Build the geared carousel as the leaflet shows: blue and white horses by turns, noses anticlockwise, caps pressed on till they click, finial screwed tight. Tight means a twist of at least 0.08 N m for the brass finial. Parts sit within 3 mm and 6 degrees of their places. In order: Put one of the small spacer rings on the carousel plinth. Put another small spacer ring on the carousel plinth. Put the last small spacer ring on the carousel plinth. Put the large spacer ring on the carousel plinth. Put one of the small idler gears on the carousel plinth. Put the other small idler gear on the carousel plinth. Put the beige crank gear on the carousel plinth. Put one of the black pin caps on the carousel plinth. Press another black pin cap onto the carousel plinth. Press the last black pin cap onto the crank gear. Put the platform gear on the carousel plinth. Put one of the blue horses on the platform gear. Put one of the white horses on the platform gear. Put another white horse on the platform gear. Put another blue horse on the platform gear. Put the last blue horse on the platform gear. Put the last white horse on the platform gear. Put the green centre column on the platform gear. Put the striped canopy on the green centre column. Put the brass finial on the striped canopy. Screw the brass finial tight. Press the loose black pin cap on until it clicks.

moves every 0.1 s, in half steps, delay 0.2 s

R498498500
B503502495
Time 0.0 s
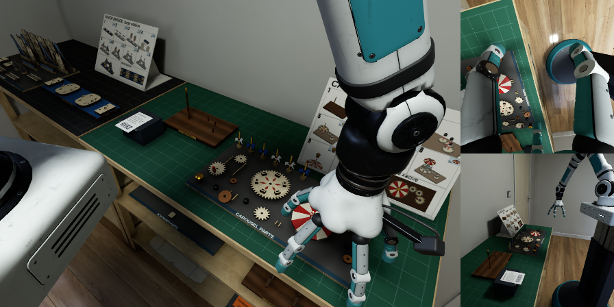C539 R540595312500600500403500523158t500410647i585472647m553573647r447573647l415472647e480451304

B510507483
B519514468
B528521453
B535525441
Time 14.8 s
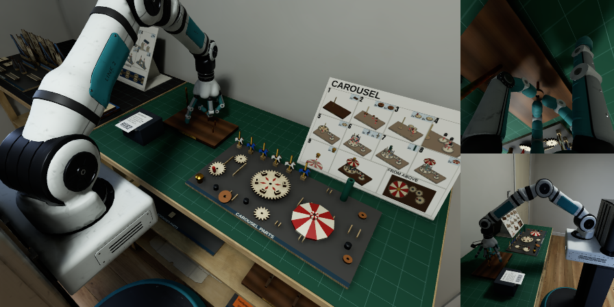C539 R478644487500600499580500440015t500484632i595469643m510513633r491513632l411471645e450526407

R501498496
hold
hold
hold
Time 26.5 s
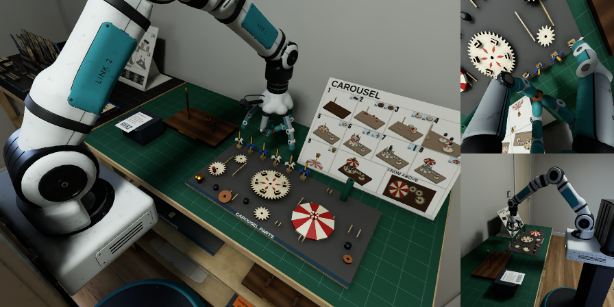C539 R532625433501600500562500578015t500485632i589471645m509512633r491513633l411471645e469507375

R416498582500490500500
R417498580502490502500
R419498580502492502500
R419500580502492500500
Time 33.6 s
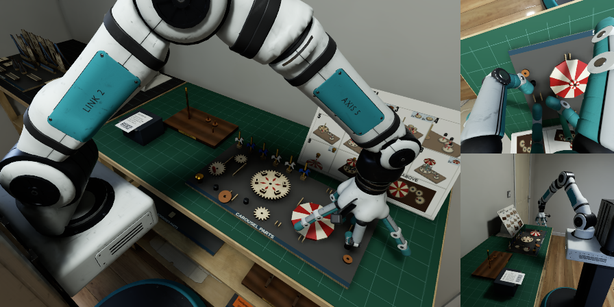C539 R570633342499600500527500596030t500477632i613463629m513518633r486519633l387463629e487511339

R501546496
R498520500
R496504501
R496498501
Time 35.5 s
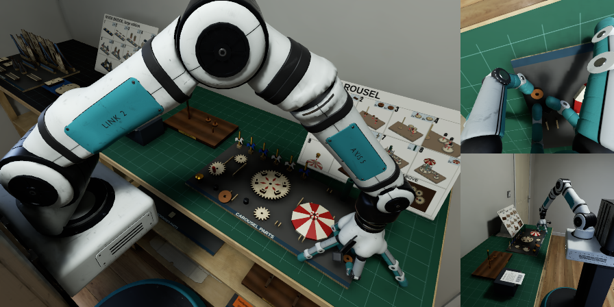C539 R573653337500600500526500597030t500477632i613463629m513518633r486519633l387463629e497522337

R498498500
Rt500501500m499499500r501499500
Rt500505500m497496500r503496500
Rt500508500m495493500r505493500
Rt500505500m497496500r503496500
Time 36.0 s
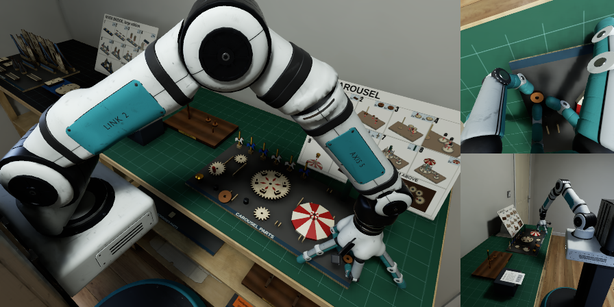C539 R572655337500600500526500597029t500477632i613463629m513518633r487518633l387463629e497523337

Rt500504500m497496500r503496500
Rt500500499m499499499r501499499
Rt500503498i498501502m498498498r502497498l502501502
Rt500504496i496502504m497496496r503496496l505502504
Rt500505496i494502505l506502505
Rt500505497i494502505l506502505
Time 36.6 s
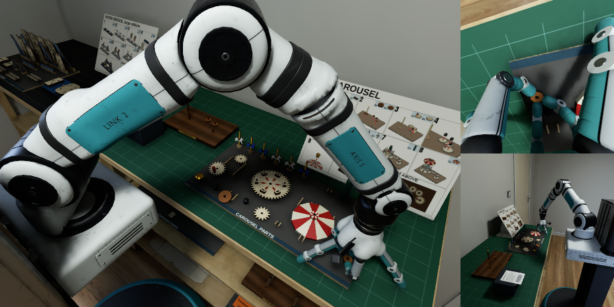C539 R572655337500600500526500597017t500483632i612463629m510513633r490514633l388463629e497523337

Rt500504498i494502505m498497498r502497498l506502505
Ri494502505r502496498l506502505
R498496500t500505497i494502504m498496497r502496497l506502504
R498490500i494502504l506502504
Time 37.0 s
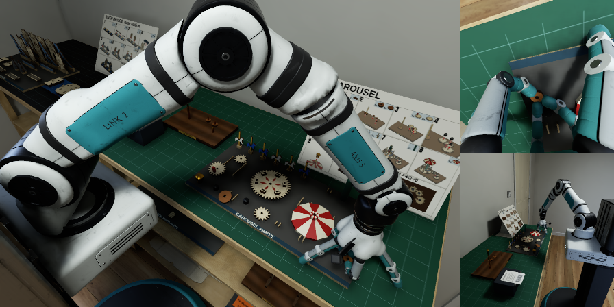C539 R572655337500600500526500597016t500484632i606466635m509513632r491513632l394466635e497523337

R498482500i494502504m498496498l507502504
R496472499i493502504l507502504
R496468499i493502504l507502504
R496476499i493502504l506502503
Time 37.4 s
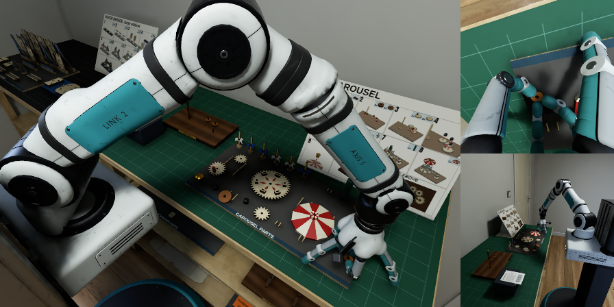C539 R573653337500600500526500597016t500484632i599468639m509513632r491513632l402468640e496522337

Ri494502503l505502503
hold
hold
R498474502500498500500
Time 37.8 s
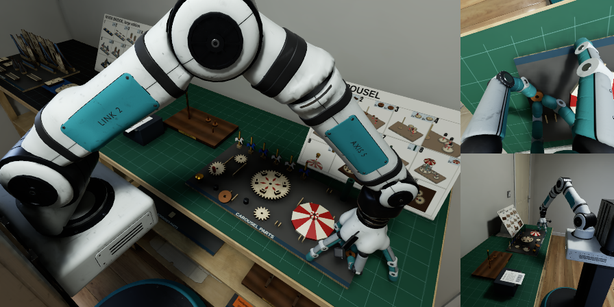C539 R572649337500600500526500597016t500484632i591470644m509512632r491513632l409470644e495520337

R495448503
R487420513
R477408530500498500500
R462414553
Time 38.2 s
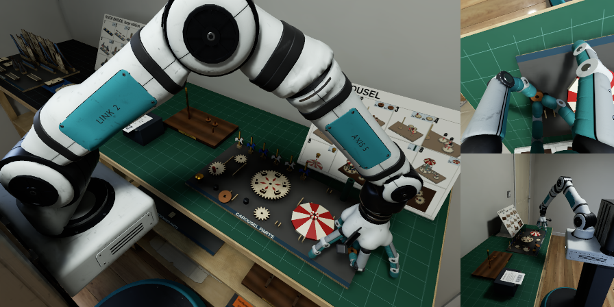C539 R572644338500600500525500597016t500484632i589471645m509512632r491513632l411471645e492517337

R447436574500498500500
R437462591500496500500
R432482596500496502500
R431494597500496502500
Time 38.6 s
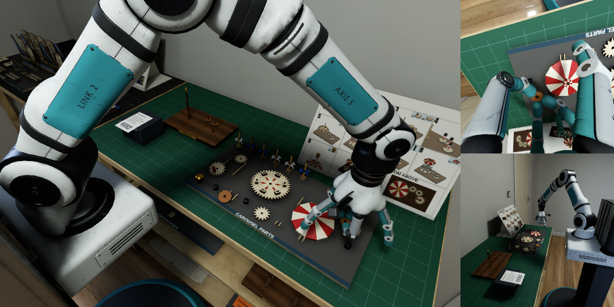C539 R565627348501600500524500597016t500484632i589471645m509512632r491513632l411471645e481506341

R431498597
R431500597502496500500
R431500597502494500500r501496498
R430498595
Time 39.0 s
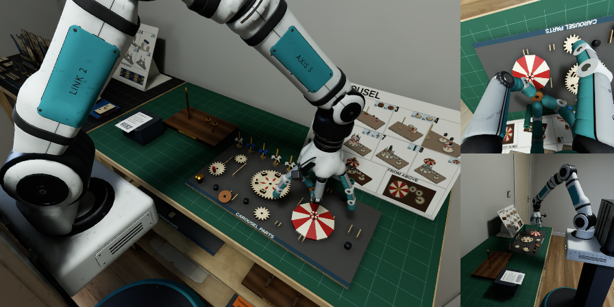C539 R551625370500600499522501598016t500484632i589471645m510512632r491513632l411471645e472500349

R430498595502496500500
R431498597502496500500
R431498597502496502500
R434498596502496502500
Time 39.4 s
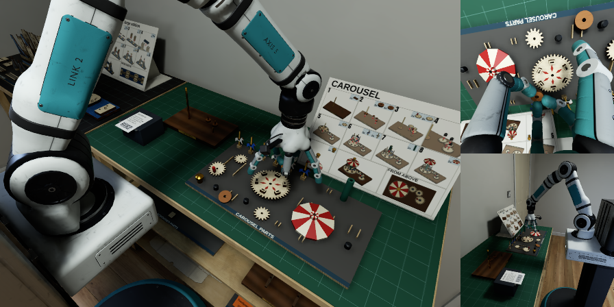C539 R536625391501600499518500598016t500484632i589471645m509513633r490513632l411471645e465498356

R432498596502496500500
R431498597502496500500
R431498597502494500500
R434498596
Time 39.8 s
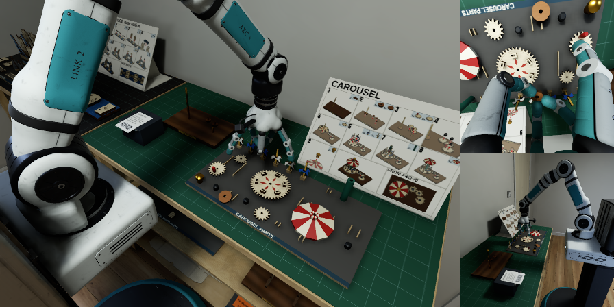C539 R521625413500600499515500599016t500484632i589471645m509513633r490513633l411471645e459497364

R434500596500496500500
R434500596
R432500596502496502500
R432502596
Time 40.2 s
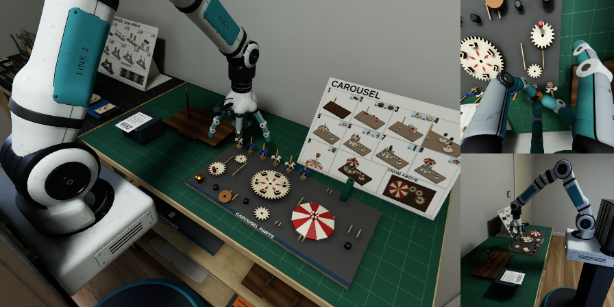C539 R507625434501600499512501599016t500484632i589471645m509513633r490513633l411471645e455499373

R434508594502496500500
R440530587
R446552576502498500500
R464570551
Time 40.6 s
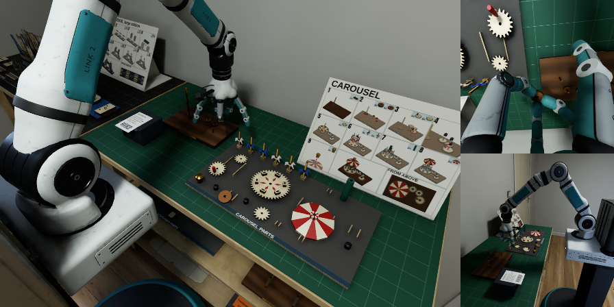C539 R492626456500600499510501600016t500484632i589471645m509512633r490513633l411471645e451504384

R482572527502498500500
R494556507
R498534498
R501514496
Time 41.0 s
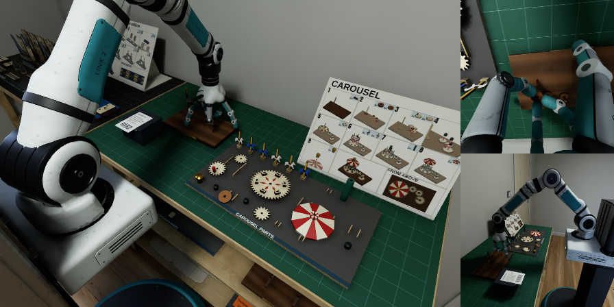C539 R484640468500600499508501600016t500484632i589471645m509512633r490513633l411471645e451513395

hold
hold
hold
hold
R501498496
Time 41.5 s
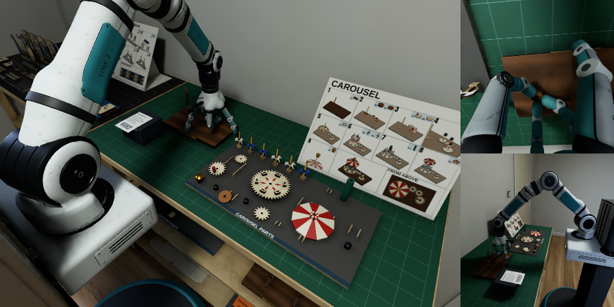C539 R483645468500600500508500600016t500484632i589471645m509512633r490513633l411471645e452515397

R503498495
hold
hold
hold
R500506498
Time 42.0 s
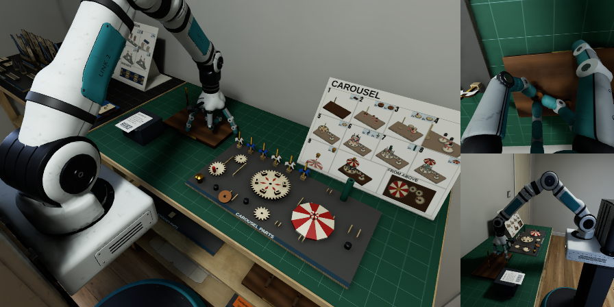C539 R484645468500600500508500600016t500484632i589471645m509512633r490513633l411471645e452515397

R500512498
R500512498
R500510498
hold
hold
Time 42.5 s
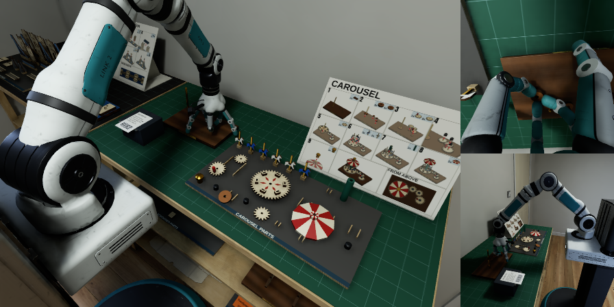C539 R484647468500600500508500600016t500484632i589471645m509512633r490513633l411471645e452517398

hold
R500508498t500504498m498497498r501496498
R500516498t500503498m499498498
R500518498t500502498i502499499r500497498l498499499
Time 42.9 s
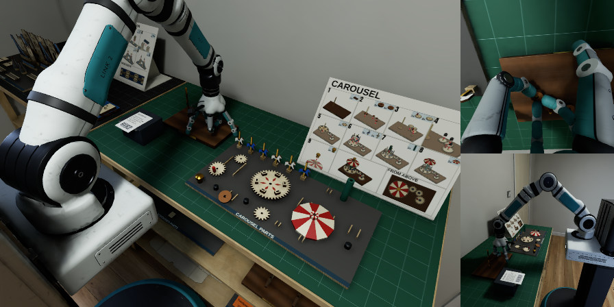C539 R484648468500600500508500600016t500484632i589471645m509512632r490513633l411471645e453517398

R500514498t500502499m499499499r500498499
R500506498502502500500t500501500i501500500m500499500r500499500l499500500
Rt500500501i499500500m500500501r500501500l501500500
Rt500499500m501501500
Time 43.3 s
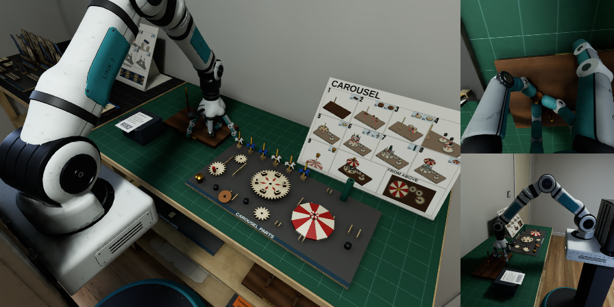C539 R484652468500600500508500600016t500483632i591470644m509512632r489512633l409471645e453519400

R500496498500498500500r500502500
R501480496t500498499m501502500r499502500
R501458496t500496499m502503500r498503500
R497434493t500496500i506498497m503505500r497504500l493498497
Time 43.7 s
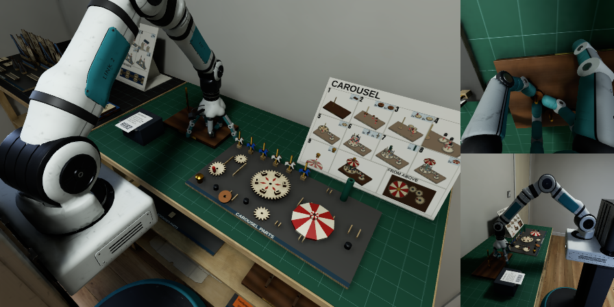C539 R484651468500600500508500600018t500483633i590470644m510513632r489514633l411471645e453519400

R495418487i514496492r498503500l488496493
R487412468i514496492r499502500l487496492
R479420448t500499500i515496490l487496491
R473444437i511497492l489497492
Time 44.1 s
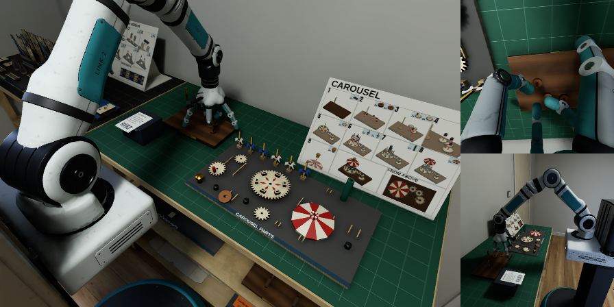C539 R483637466500600501508499600027t500479632i597468640m512517632r487517633l403468641e451512394

R470468432i509497493l492497494
R476486443l494498495
R484494462l496498496
R492498480
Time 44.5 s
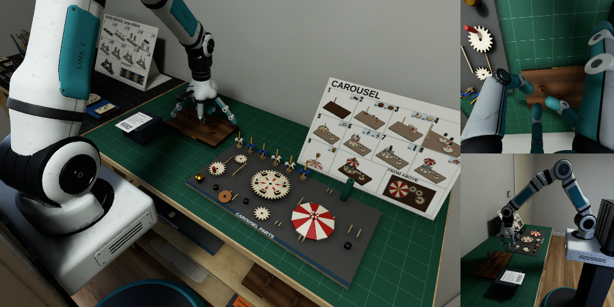C539 R477626453500600501508499600028t500478632i611464631m513518632r487518633l391465632e445500381

hold
hold
hold
R501498496 B500504500
B500515500
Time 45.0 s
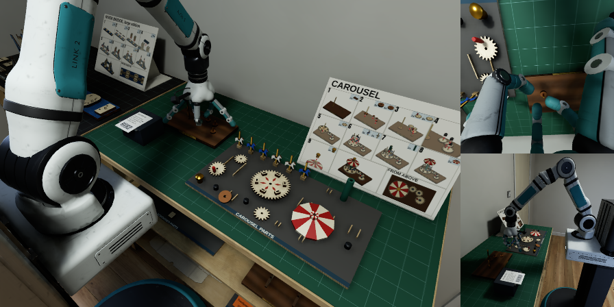C539 R476626450500600500508500600028t500478632i613463629m513518632r487518633l388463629e443498378

B500529500
B500542500
B500550500
B500551500
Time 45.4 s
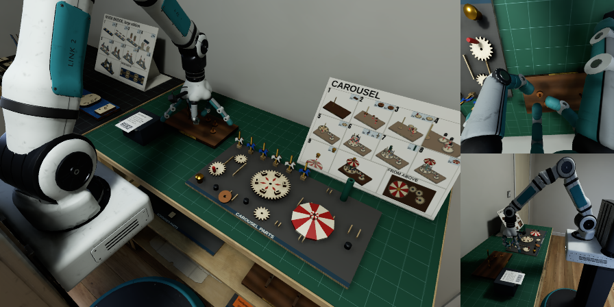C539 R472626453500600500508500600028t500478632i613463629m513518632r487518633l388463629e439498382

B500546500
B500536500
B500522500
hold
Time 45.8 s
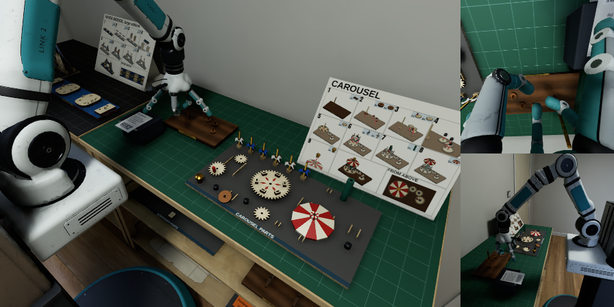C539 R453626467500600500508500600028t500478632i613463629m513518632r487518633l388463629e422498395

hold
hold
hold
hold
